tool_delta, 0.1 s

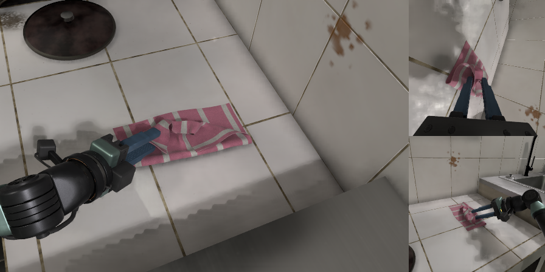R -49 526 339, 48 50 72, 28 -87 41, 22. Camera 559, 7 83 56, 100 -9 0

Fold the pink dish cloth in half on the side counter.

R498500500500500500500
